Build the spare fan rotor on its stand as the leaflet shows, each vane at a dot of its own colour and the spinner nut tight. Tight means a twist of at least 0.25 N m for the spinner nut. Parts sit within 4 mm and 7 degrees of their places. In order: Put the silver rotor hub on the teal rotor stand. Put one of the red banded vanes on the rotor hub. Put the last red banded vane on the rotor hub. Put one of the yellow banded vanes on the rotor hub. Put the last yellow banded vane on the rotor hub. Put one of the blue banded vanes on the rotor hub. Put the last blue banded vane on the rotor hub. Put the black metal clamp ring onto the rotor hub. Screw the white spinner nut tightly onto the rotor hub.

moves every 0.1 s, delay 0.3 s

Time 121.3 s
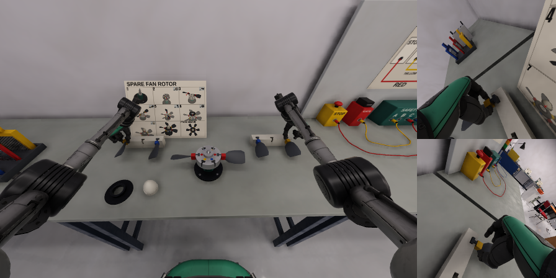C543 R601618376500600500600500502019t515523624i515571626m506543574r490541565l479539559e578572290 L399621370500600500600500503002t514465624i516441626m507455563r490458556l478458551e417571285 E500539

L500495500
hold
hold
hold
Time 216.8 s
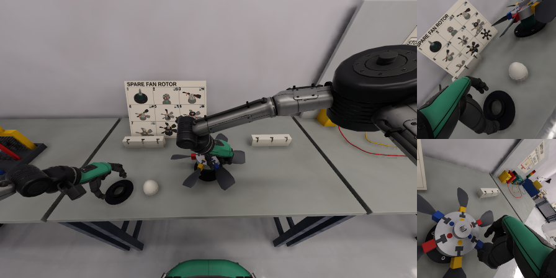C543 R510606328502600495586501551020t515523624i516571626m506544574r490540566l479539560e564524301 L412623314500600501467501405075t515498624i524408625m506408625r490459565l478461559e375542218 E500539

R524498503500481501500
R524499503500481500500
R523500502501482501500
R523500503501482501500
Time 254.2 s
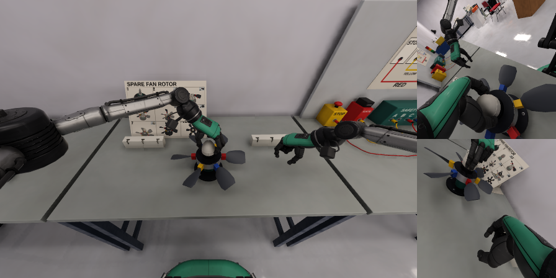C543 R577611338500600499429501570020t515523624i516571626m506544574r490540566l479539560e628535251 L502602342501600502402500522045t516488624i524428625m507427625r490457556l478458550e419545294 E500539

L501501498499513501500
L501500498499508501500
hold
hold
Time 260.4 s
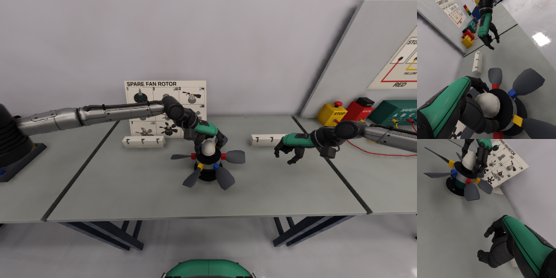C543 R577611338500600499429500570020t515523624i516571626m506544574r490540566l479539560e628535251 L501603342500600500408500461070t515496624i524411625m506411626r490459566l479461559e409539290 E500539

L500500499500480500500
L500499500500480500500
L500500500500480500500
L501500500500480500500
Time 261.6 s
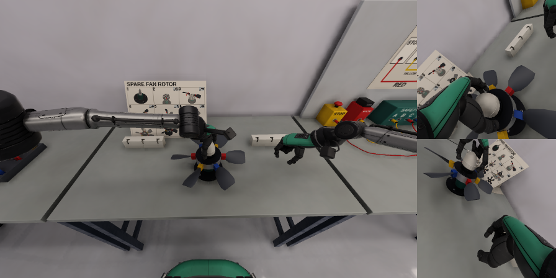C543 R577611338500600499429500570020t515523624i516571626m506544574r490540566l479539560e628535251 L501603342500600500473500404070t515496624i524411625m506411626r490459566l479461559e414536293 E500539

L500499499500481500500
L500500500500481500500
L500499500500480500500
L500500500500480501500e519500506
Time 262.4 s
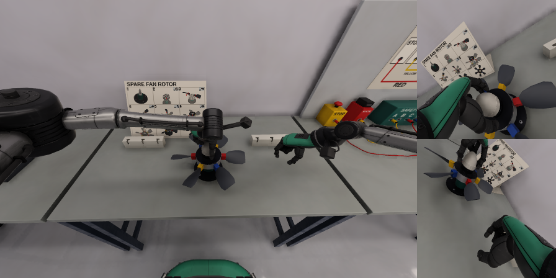C543 R577611338500600499429501570020t515523624i516571626m506544574r490540566l479539560e628535251 L501603342500600500526500404070t515496624i524411625m506411626r490459566l479461559e426538298 E500539

L500500500500480500500
L499500500500480501500
L500499500500481501500e517502502
L500500500500481500500
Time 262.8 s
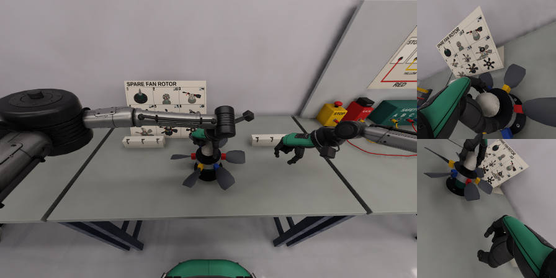C543 R577611338500600499429500570020t515523624i516571626m506544574r490540566l479539560e628535251 L501602342500600500555499417070t515496624i524411625m506411626r490459566l479461559e433539299 E500539

L500500500500484500500
L500500500500489500500
L500499500500494500500
hold
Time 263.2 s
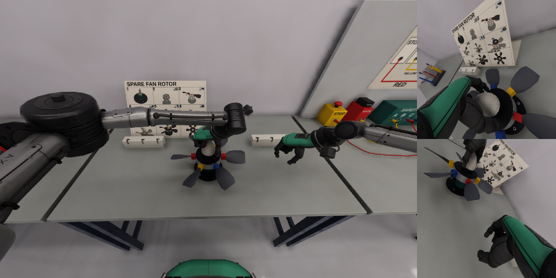C543 R577611338500600499429501570020t515523624i516571626m506544574r490540566l479539560e628535251 L501602342500600500574500433070t515496624i524411625m506411626r490459566l479461559e440541300 E500539

hold
Lt500496500i499504500m500503499
Lt500494500i499506500m500505499
Lm500505500
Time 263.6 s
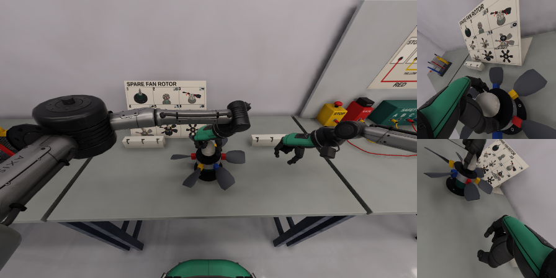C543 R577611338500600499429500570020t515523624i516571626m506544574r490540566l479539560e628535251 L501602342500600499583500444070t515496624i524411625m506411626r490459566l479461559e442542300 E500539

Lt500495500i500505500m500505500
Lt500495500i500505500m500505500
Li500505500m500505500
Lt500496500i500505500m500505500
Lt500496500i501500500m500505500
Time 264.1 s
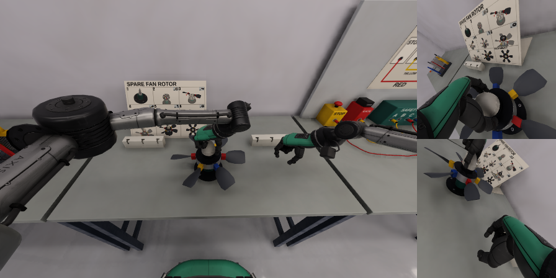C543 R577611338500600499429500570020t515523624i516571626m506544574r490540566l479539560e628535251 L501603342500600499583500444058t515490624i523418625m506417625r490459566l479461559e442542300 E500539

Lt500496500i500499500m500499500
Lt500495500i500503500m500502500
Lt500488499i499507500m500506499r500500497l500500498
Lt501484498i499510499m500510498l501500497
Lr500500497
Lt501482497i499510499m500511498r500500497l501499497
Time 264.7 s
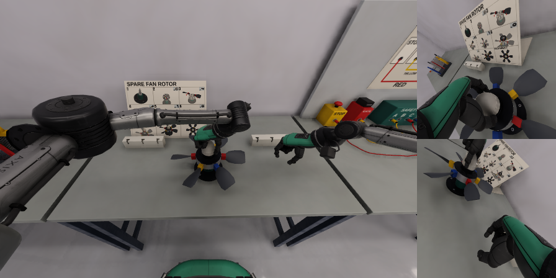C543 R577611338500600499429501570020t515523624i516571626m506544574r490540566l479539560e628535251 L501602342500600499583500444050t515485624i524421625m506421625r490459566l479461559e442542300 E500539

hold
Lr500500497l500500498
Lr500500497l500500498
L500500500500501500500
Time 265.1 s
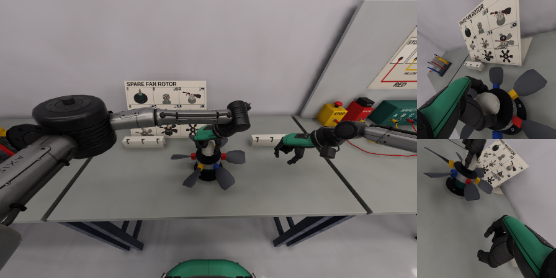C543 R577611338500600499429501570020t515523624i516571626m506544574r490540566l479539560e628535251 L501602342500600499583500444047t515484625i524423626m506422625r490459561l479461556e442542300 E500539

L500500500500507500500r500499497l500499498
L500500500500514500500
L500501500500523500500
L500501500500530500500r499499499l500499499
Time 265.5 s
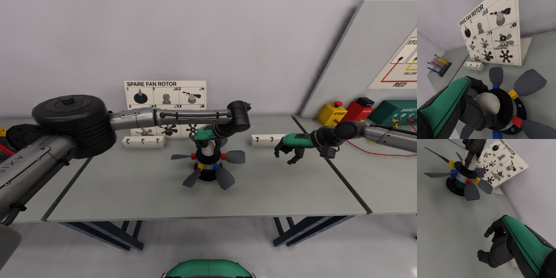C543 R577611338500600499429500570020t515523624i516571626m506544574r490540566l479539560e628535251 L501602342500600499582500443047t515484625i524423626m506423626r490459558l479460553e442542300 E500539

L500500500500533500500
L500500500500534500500
L500500500500534499500
L500500500500534499500
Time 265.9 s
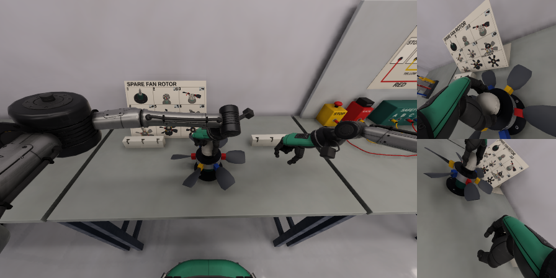C543 R577611338500600499429500570020t515523624i516571626m506544574r490540566l479539560e628535251 L501603342499600500557500418046t515484625i524423626m506423626r490458557l478459552e436540300 E500539

L500501500500533500500
L500501500500533500500
L500500500500533499500
L500500500500534499500
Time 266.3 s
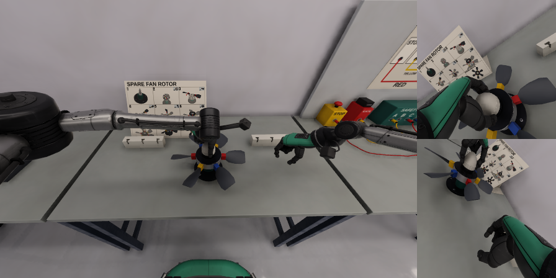C543 R577611338500600499429500570020t515523624i516571626m506544574r490540566l479539560e628535251 L501603342500600500512500401046t515484625i524423626m506423626r490458556l478459551e423539297 E500539

L500501500500534500500
L500501500500534500500
L500500500500533499500
L500500500500533499500
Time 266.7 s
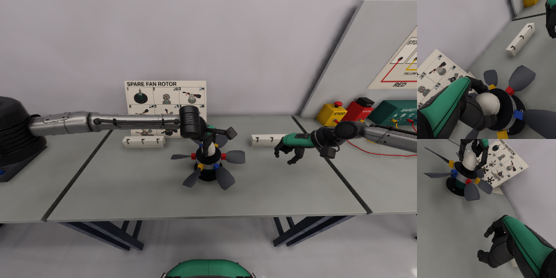C543 R577611338500600499429500570020t515523624i516571626m506544574r490540566l479539560e628535251 L501603342500600500471500404046t515484625i524423626m506423626r490458556l478459551e413539292 E500539

L500501500500534500500
L500501500500534500500
L500500500500534500500
L500501500500534500500
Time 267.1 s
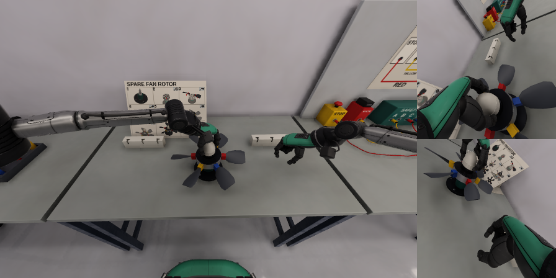C543 R577611338500600499429500570020t515523624i516571626m506544574r490540566l479539560e628535251 L501603342500600500426500433046t515484625i524423626m506423626r490458556l478459551e408539289 E500539

L500501500500534500500
L501501500500534499500
L501501500500534500500
L501501500500534500500
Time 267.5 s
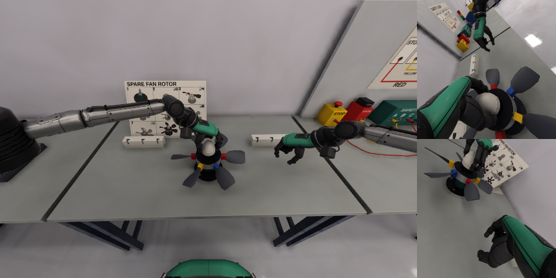C543 R577611338500600499429500570020t515523624i516571626m506544574r490540566l479539560e628535251 L501603342500600500403500475046t516485625i524423626m506423626r490458556l478459551e409542290 E500539

L500501500500535500500t499481497m500508498r500499499l500499499
L500501500500534500500
L501500500500528500500
L501501500500520501500
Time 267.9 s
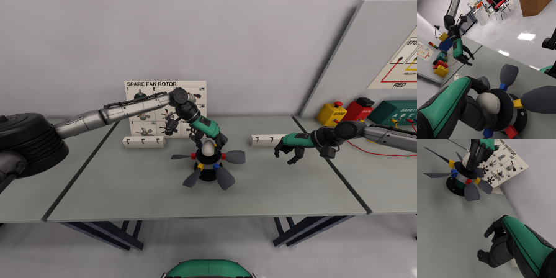C543 R577611338500600499429501570020t515523624i516571626m506544574r490540566l479539560e628535251 L501603343501600500401500516046t516485625i524424626m506424626r490458556l478459551e417547293 E500539

L501501500500511501500
hold
hold
L500500500500500500500
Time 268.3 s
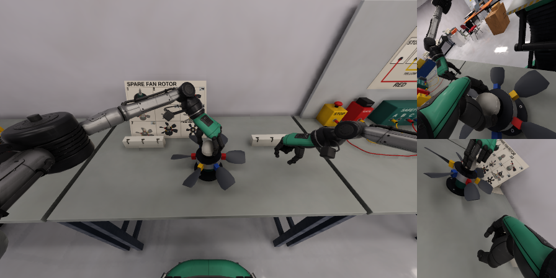C543 R577611338500600499429501570020t515523624i516571626m506544574r490540566l479539560e628535251 L501603342501600500416501555046t516485625i524424626m506424626r490457556l478458551e428549297 E500539

hold
hold
Lt498481497
hold
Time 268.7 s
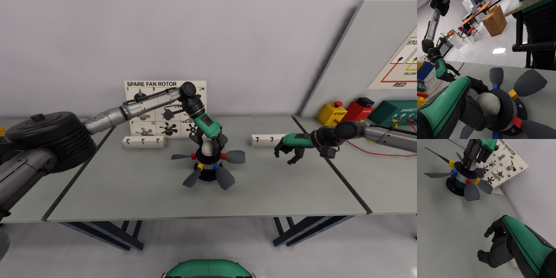C543 R577611338500600499429501570020t515523624i516571626m506544574r490540566l479539560e628535251 L501603342501600500417501556046t516485625i524424626m506423626r490457556l478458551e429549297 E500539

hold
hold
hold
Lt498482497i500508499
Lt499492499i500504499m500504499
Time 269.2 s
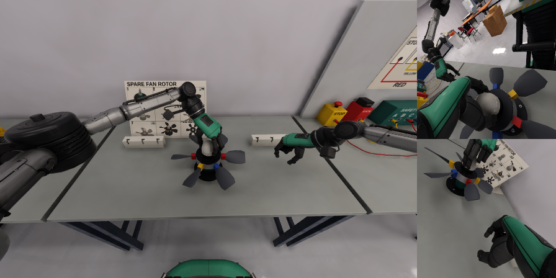C543 R577611338500600499429501570020t515523624i516571626m506544574r490540566l479539560e628535251 L501603342501600500417501556046t516485625i524424626m506423626r490457556l478458551e429549297 E500539

Lt501500500i499500500m500500501
Lt500501500i499499500m500499500
Lt500501500i500498500m500498500
Lt500501500i500498500m500498499
Lt500503500i500496500m500497500
